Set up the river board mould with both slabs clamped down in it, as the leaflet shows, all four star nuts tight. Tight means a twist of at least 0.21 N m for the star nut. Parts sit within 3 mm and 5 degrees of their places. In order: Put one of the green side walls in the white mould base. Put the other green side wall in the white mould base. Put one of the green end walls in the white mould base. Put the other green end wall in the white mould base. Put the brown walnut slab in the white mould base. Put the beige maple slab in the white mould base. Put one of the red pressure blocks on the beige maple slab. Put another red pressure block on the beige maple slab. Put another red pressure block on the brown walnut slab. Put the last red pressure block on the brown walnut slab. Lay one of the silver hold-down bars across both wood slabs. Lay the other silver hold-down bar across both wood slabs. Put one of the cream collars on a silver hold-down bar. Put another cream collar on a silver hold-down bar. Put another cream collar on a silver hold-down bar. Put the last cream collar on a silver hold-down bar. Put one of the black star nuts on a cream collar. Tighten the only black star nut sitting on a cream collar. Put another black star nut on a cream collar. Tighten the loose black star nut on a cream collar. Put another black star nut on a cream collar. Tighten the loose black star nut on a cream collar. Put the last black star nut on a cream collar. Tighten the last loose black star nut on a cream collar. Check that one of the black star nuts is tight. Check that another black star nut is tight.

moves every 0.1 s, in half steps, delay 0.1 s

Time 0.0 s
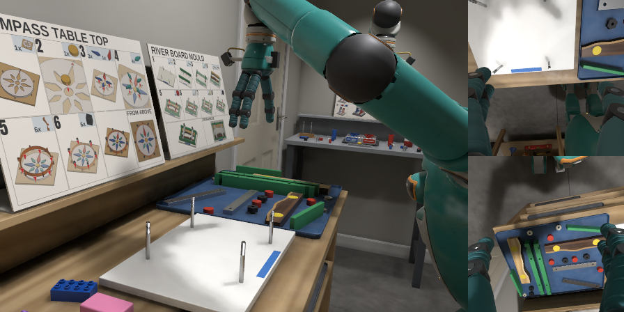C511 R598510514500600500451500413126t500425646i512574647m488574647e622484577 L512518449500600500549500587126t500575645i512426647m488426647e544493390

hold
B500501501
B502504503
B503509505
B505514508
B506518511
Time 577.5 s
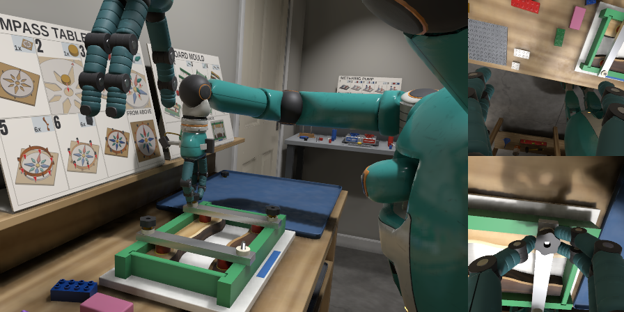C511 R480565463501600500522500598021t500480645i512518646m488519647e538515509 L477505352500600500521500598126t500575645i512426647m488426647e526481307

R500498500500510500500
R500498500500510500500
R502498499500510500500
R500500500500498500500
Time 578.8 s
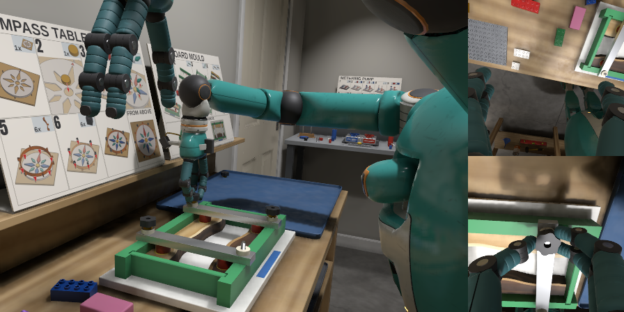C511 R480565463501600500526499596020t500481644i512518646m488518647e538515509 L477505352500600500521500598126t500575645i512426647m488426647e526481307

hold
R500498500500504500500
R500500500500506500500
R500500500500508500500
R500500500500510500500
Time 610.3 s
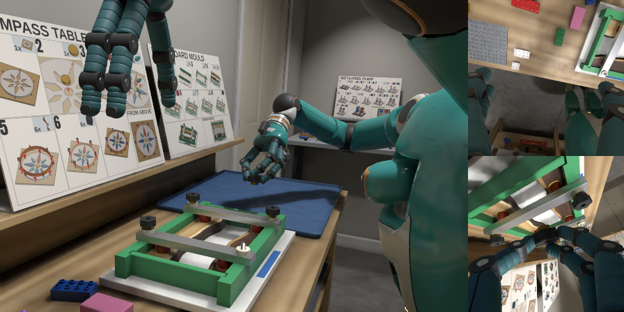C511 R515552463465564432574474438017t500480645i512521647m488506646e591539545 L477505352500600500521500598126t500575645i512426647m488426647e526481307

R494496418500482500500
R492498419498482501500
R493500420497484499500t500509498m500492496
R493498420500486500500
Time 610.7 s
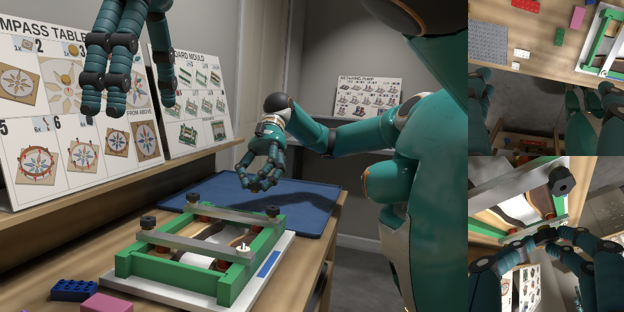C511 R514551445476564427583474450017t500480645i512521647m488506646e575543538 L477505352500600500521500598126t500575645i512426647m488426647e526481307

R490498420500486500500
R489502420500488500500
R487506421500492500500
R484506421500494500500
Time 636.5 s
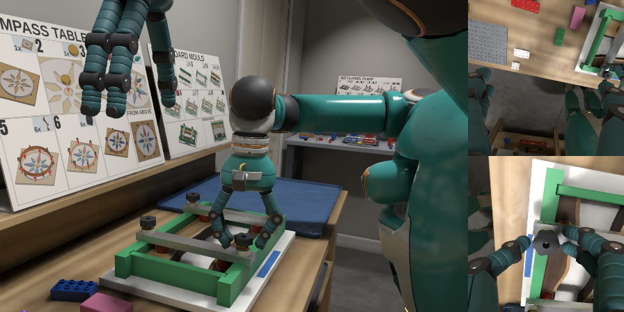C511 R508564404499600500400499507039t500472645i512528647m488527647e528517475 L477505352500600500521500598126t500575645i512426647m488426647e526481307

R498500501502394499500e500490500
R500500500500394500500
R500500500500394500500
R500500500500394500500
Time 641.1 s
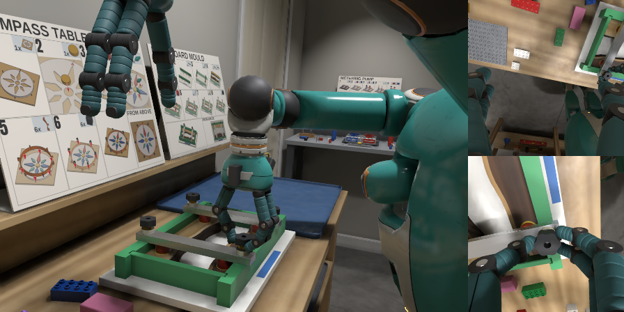C511 R507565404500600500579500439023t500480645i512520646m488519646e528514475 L477505352500600500521500598126t500575645i512426647m488426647e526481307

R499498498500608500500
R499498498500608500500
R499498498500608500500
R497498499500608500500e500496500
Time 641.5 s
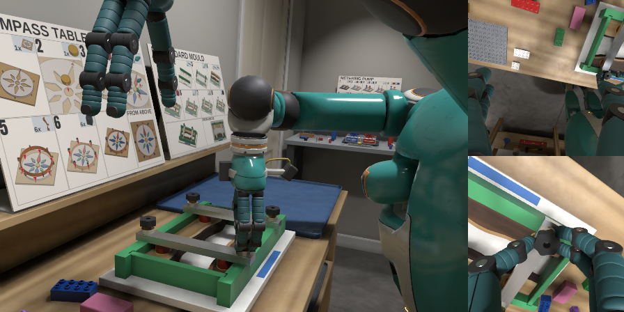C511 R508565404500600500509500400023t500479645i512519646m488519646e528515475 L477505352500600500521500598126t500575645i512426647m488426647e526481307

R497498499499608503500t500512496m500493498
R497498499499606503500
R497498499500606500500
R497498499500606500500
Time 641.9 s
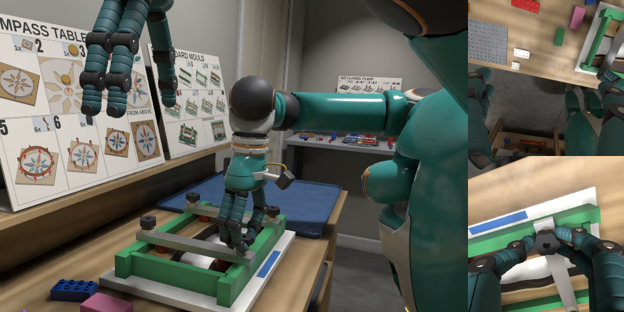C511 R508565404500600500434500425023t500479645i512519646m488518646e528515475 L477505352500600500521500598126t500575645i512426647m488426647e526481307

R497498499500608500500
R498498501500608500500e500498500
R498498501501608502500
R500498500501608502500
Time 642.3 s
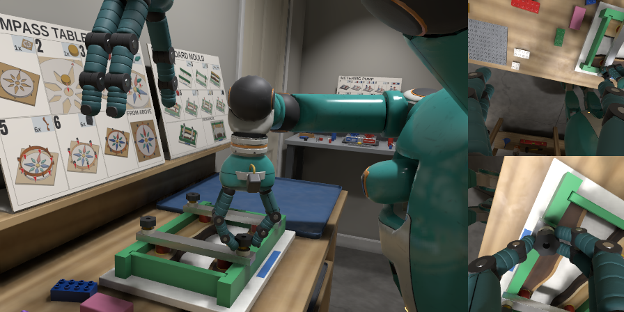C511 R508565404500600500400500497023t500479645i512518646m488518646e528516475 L477505352500600500521500598126t500575645i512426647m488426647e526481307

R499498498500606500500
R497498499498606501500
R497498499498608501500e500498500
R498498501500604500500
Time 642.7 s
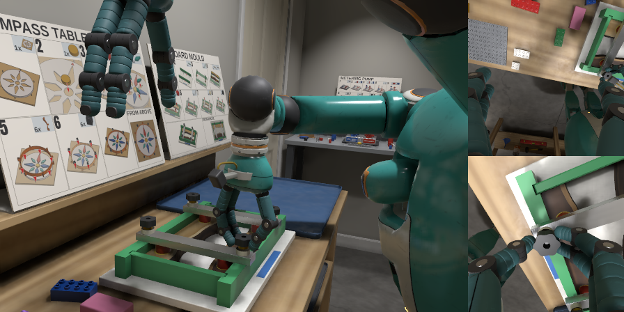C511 R508565404500600500429500571023t500479645i512518646m488519646e528518475 L477505352500600500521500598126t500575645i512426647m488426647e526481307

R500498500500586500500
R499498498500566500500
R500498500500536500500
R500498500
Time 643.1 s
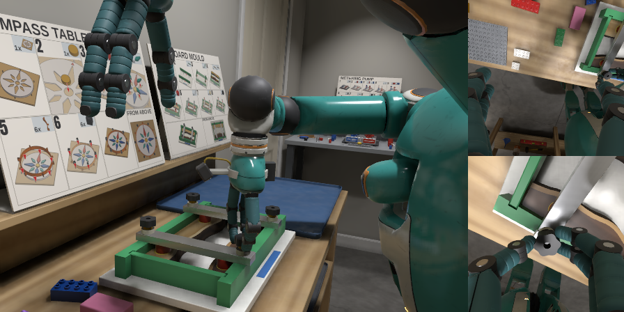C511 R507565404500600500481500598023t500480645i512519646m488519647e528518475 L477505352500600500521500598126t500575645i512426647m488426647e526481307

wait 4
R500496500
hold
hold
Rt500508497i500494498m500494498
Rt500503499i500498499m500498499
Rt500499500i500501500m500501500
Rt500498500i500502500m500502500
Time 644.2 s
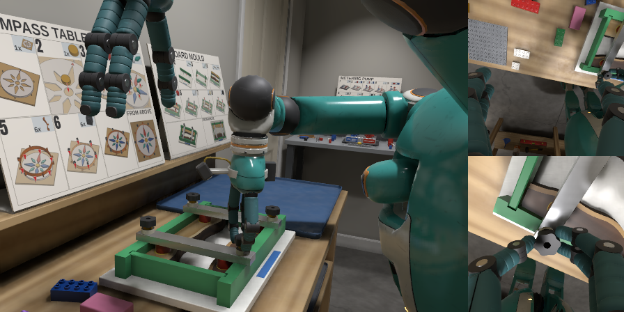C511 R508565404500600500482500598024t500479645i512520646m488520647e528518475 L477505352500600500521500598126t500575645i512426647m488426647e526481307

Rt500497500i500503500m500503500
Rt500496500i500504500m500504500
Rt500495500i500506500m500506500
hold
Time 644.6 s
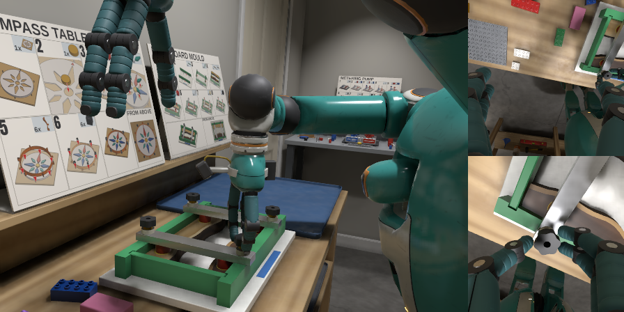C511 R507564404500600500482500598031t500475645i512523646m488523647e528518475 L477505352500600500521500598126t500575645i512426647m488426647e526481307

hold
hold
R500500500500496500500t500499500
R500500500500476500500
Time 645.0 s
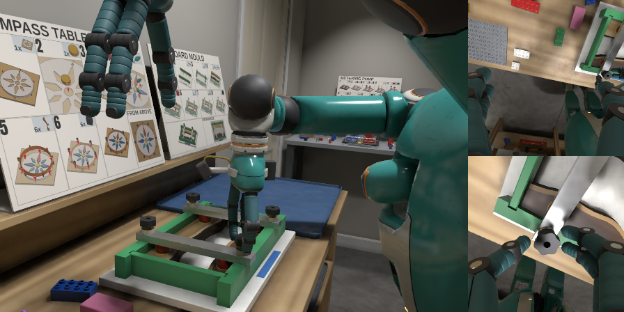C511 R507564404500600500482500598038t500472645i512527646m488527647e528518475 L477505352500600500521500598126t500575645i512426647m488426647e526481307

R500500500500450500500
R500500500500424500500
R501500502500404500500
R501502502500396500500
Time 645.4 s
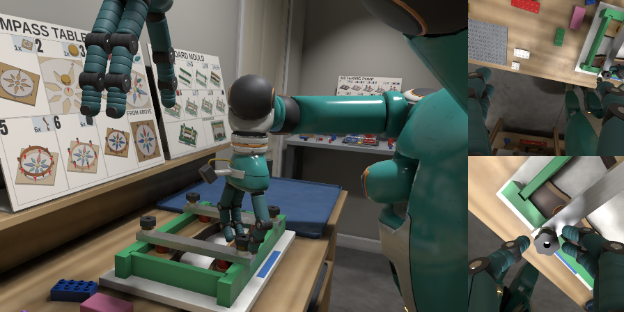C511 R508564404500600500441500580039t500472645i512527646m488527647e528518475 L477505352500600500521500598126t500575645i512426647m488426647e526481307

R500502500500394500500e499490503
R498500501500396500500
R498498501500394500500
R501500502500394500500
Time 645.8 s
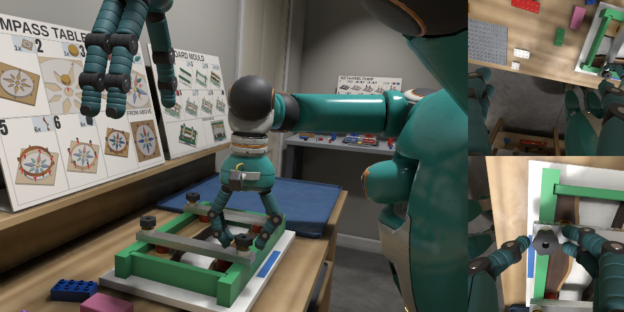C511 R507564404500600500401500513039t500472645i512527646m488527647e528516475 L477505352500600500521500598126t500575645i512426647m488426647e526481307

R501500502500394500500
R500500500500392500500
R500498500500394500500
R498498501500394500500e500490500
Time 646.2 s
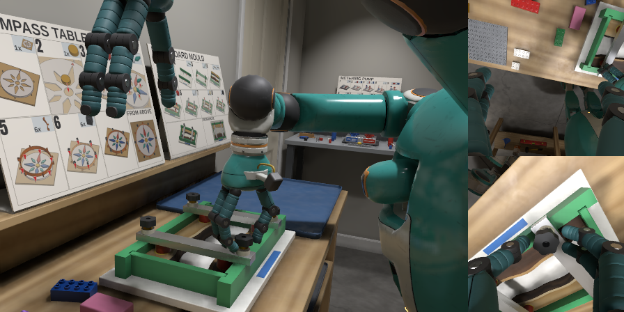C511 R508564404500600500423500437039t500472645i512527646m488527647e528516475 L477505352500600500521500598126t500575645i512426647m488426647e526481307

R498500501500394500500
R499500498500394500500
R499500498500396500500
R497498499500396500500
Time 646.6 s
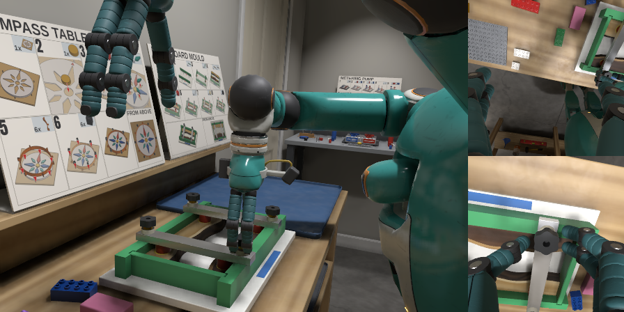C511 R507564404500600500493500400039t500472645i512527646m488527647e528515476 L477505352500600500521500598126t500575645i512426647m488426647e526481307

R498500501500394500500
R500500500500394500500e500492500
R502500499500394500500
R499500498500394500500
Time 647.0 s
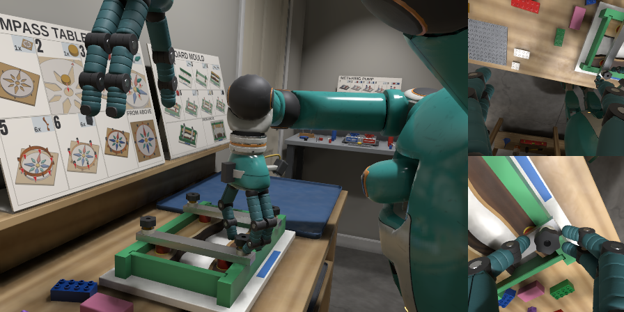C511 R507564404500600500567500426039t500472645i512527646m488527647e528514476 L477505352500600500521500598126t500575645i512426647m488426647e526481307

R499502498500394500500
R500500500500394500500
R502500499500394500500
R502500499501396502500e499492498
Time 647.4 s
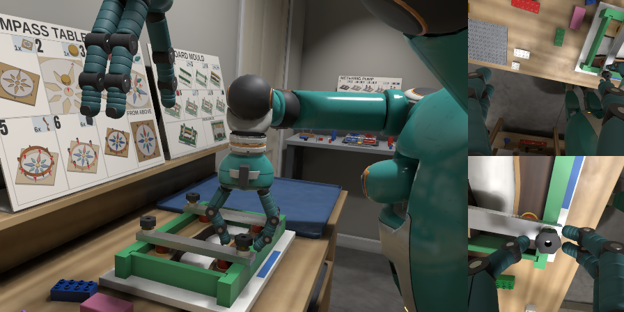C511 R507564404500600500600500498039t500472645i512527646m488527647e528514475 L477505352500600500521500598126t500575645i512426647m488426647e526481307

R502500499501398502500
R500500500500414500500
R499500498500436500500
R499500498500466500500
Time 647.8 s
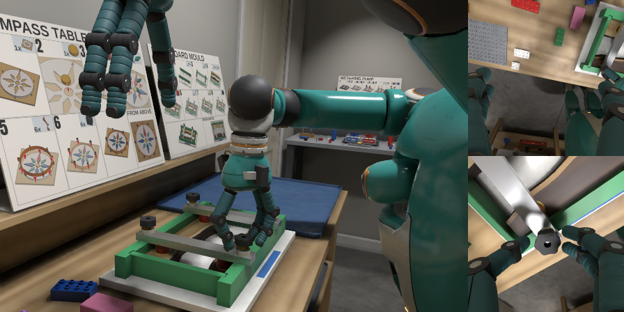C511 R507564404500600500578500563039t500472645i512527646m488527647e528514475 L477505352500600500521500598126t500575645i512426647m488426647e526481307

R500500500500488500500
hold
hold
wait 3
R500502500
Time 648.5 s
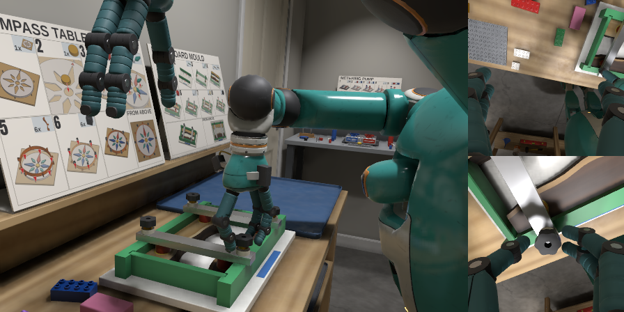C511 R507564404500600500571500570039t500472645i512527646m488527647e528514475 L477505352500600500521500598126t500575645i512426647m488426647e526481307

hold
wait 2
Rt500504500i500495500m500495500
hold
Rt500504500m500495500
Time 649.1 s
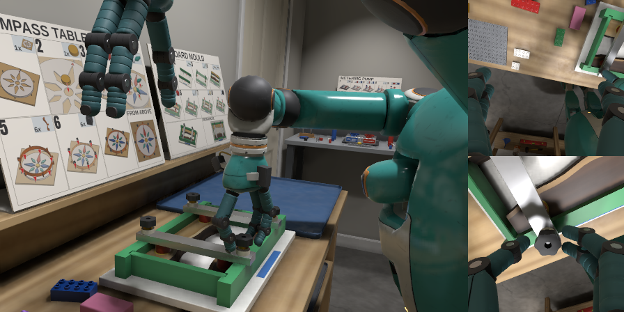C511 R507565404500600500571500570038t500472645i512527646m488527647e528514475 L477505352500600500521500598126t500575645i512426647m488426647e526481307

Rt500504500i500495500m500495500
Rt500504500i500495500m500495500
Rt500504500m500494500
Rt500504501i500501500m500500499
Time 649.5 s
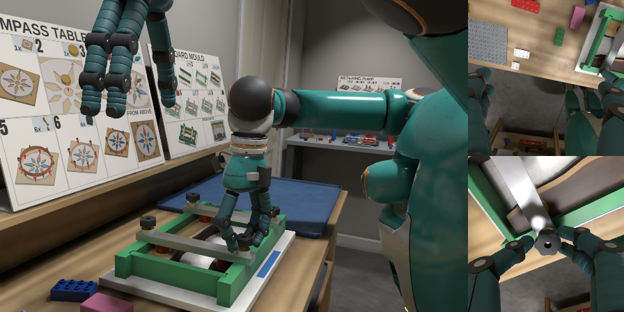C511 R507565404500600500571500570027t500477645i512521647m488521647e528514475 L477505352500600500521500598126t500575645i512426647m488426647e526481307

Rt500501500i500498499m500497499
Rt500506498i500494498m500494498
Rt500509496i500490497m500489497
Rt500510496i500489497
Rt500511496m500489497
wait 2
R499500498500526500500
R499500498500554500500
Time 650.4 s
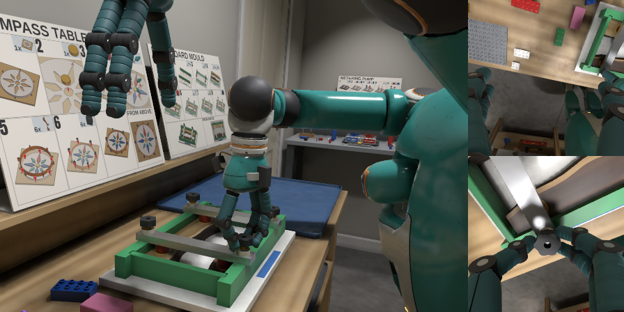C511 R507565404500600500571500570023t500480645i512520646m488520647e528514475 L477505352500600500521500598126t500575645i512426647m488426647e526481307

R500498500500578500500
R500498500500598500500e500496500
R500500500500606500500
R500500500500606500500
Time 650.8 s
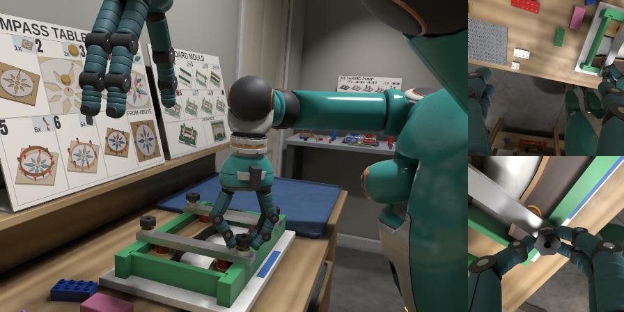C511 R507565404500600500598500521023t500480645i512520646m488519647e528514475 L477505352500600500521500598126t500575645i512426647m488426647e526481307

R500498500500606500500
R500498500500608500500
R499498498500608500500e498496501
R499498498500606500500
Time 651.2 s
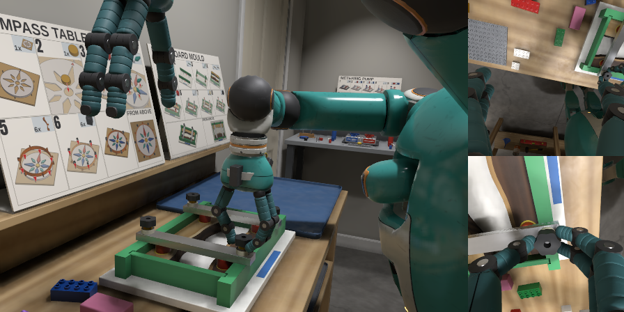C511 R507565404500600500582500443023t500480645i512519646m488519647e528515475 L477505352500600500521500598126t500575645i512426647m488426647e526481307

R500498500500606500500
R500498500501606502500
R500498500501608502500
R499498498498608501500
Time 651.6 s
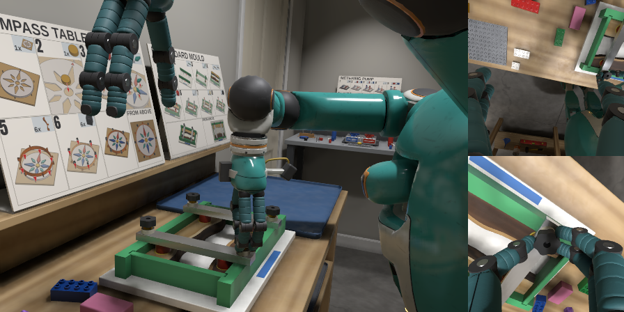C511 R507565404500600500515500401023t500479645i512519646m488518647e528515475 L477505352500600500521500598126t500575645i512426647m488426647e526481307

R499498498498608501500e501498502
R499498498500608500500
R499498498500606500500
R500498500500606500500
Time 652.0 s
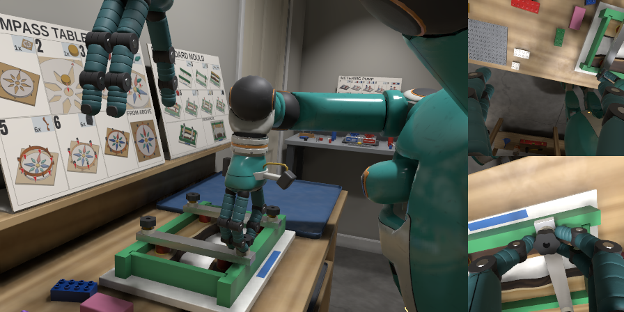C511 R508565404500600500438500422023t500479645i512519646m488518647e528515475 L477505352500600500521500598126t500575645i512426647m488426647e526481307

R500498500500608500500
R499498498500608500500
R499498498500608500500e500498500
R499498498500606500500
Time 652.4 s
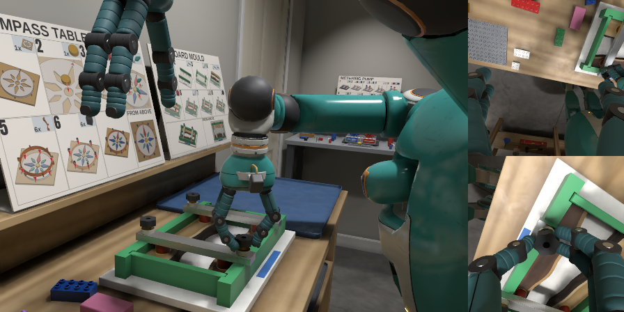C511 R508565404500600500400500492023t500479645i512518646m488518647e528517475 L477505352500600500521500598126t500575645i512426647m488426647e526481307

R499498498501608502500
R499498498501608502500
R499498498498608501500
R499498498498604501500e500500500
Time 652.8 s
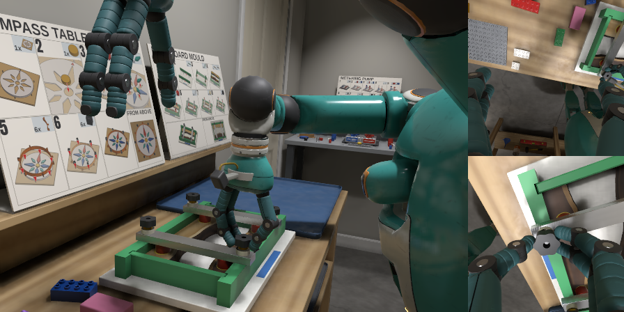C511 R508565404500600501426499567023t500479645i512518646m488518647e528518475 L477505352500600500521500598126t500575645i512426647m488426647e526481307

R499498498500586500500
R497498499500564500500
R500498500500536500500
hold
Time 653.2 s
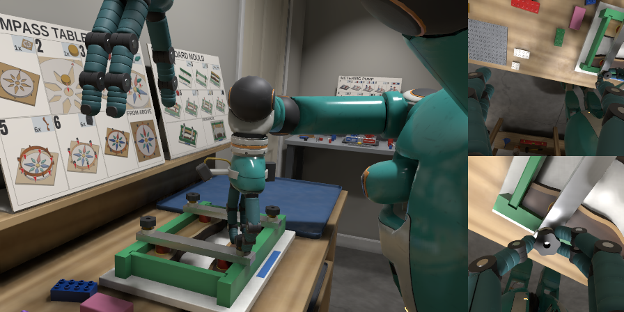C511 R507565404500600500482500598023t500479645i512519646m488519647e528518475 L477505352500600500521500598126t500575645i512426647m488426647e526481307

hold
R500498500500500500500
hold
Rt500506498i500496499m500496499
Rt500501500i500499500m500499500
Rt500498500i500502500m500502500
Rt500497500i500503500m500503500
Rt500496500i500504500m500504500
Rt500494500i500507500m500508500
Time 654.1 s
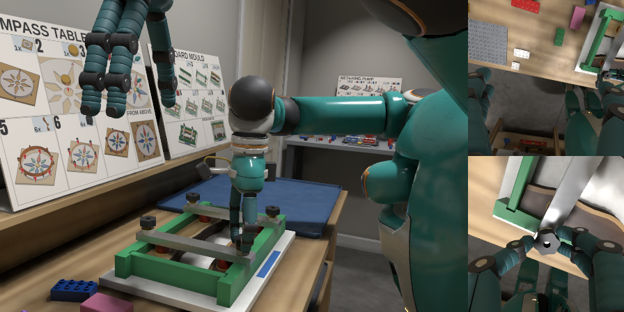C511 R508565404500600500487500599027t500477646i512521647m488521647e528518475 L477505352500600500521500598126t500575645i512426647m488426647e526481307

Rt500496500
R500500500t500497500m500504500
hold
Rm500500499
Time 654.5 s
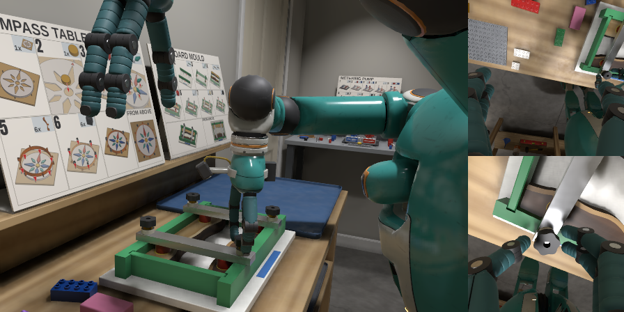C511 R507564404500600500487500599039t500472646i512527647m488528647e528518475 L477505352500600500521500598126t500575645i512426647m488426647e526481307

R500500500500496500500
R500500500500488500500
R500500500500474500500
R500500500500458500500
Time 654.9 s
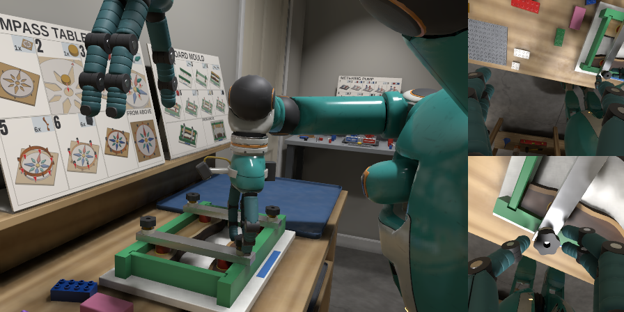C511 R507564404500600500480500598039t500472646i512528647m488527646e528518475 L477505352500600500521500598126t500575645i512426647m488426647e526481307

R500498500500436500500
R501498502500412500500
R501500502500400500500
R501500502500396500500e499490503
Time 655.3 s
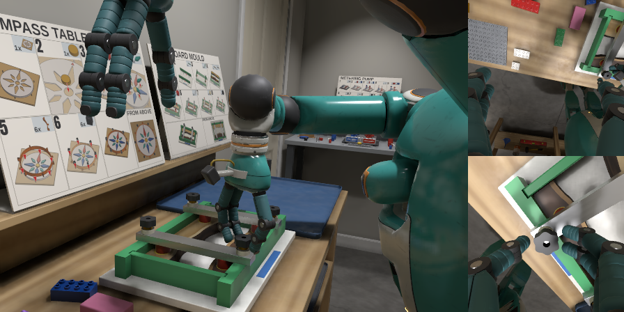C511 R508564404500600500431500573039t500472646i512528647m488528646e528518475 L477505352500600500521500598126t500575645i512426647m488426647e526481307

R500500500500396500500
R500500500500396500500
R500500500500394500500
R498500501500396500500
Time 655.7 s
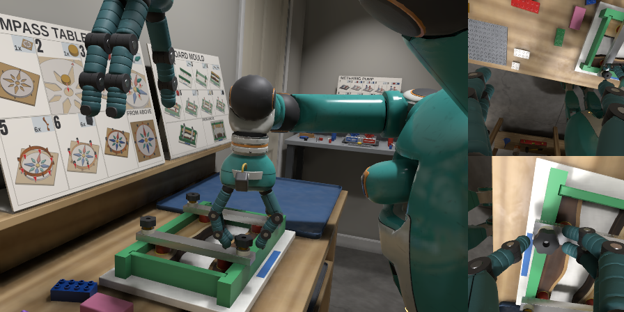C511 R508564404500600500400500502039t500472646i512528647m488528646e528517475 L477505352500600500521500598126t500575645i512426647m488426647e526481307

R498500501500396500500
R498500501500396500500e501490502
R500500500500396500500
R500500500500396500500
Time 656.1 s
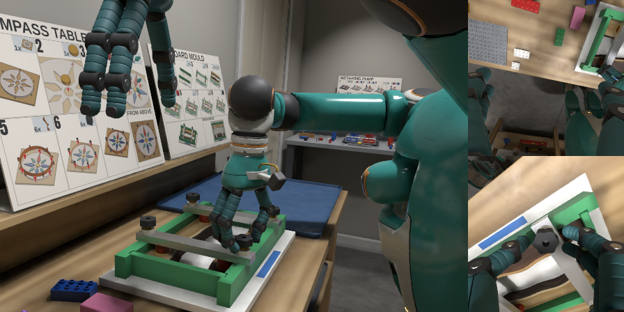C511 R507564404499600500429500429039t500472646i512528647m488528646e528516476 L477505352500600500521500598126t500575645i512426647m488426647e526481307

R500502500502396499500
R498500501500396500500
R499498498500396500500
R499498498500396500500
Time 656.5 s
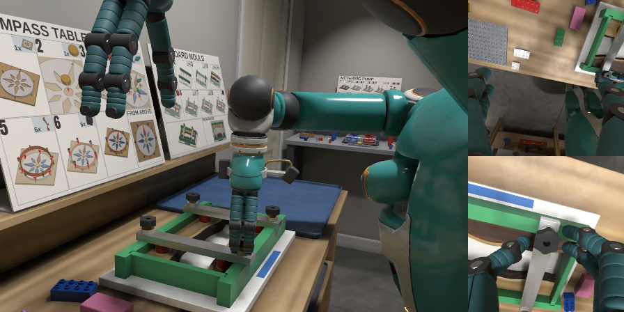C511 R507565404500600500502500400039t500472646i512528647m488528646e528515476 L477505352500600500521500598126t500575645i512426647m488426647e526481307

R499500498500396500500
R498502501500394500500e500492500
R498500501500394500500
R499498498500394500500
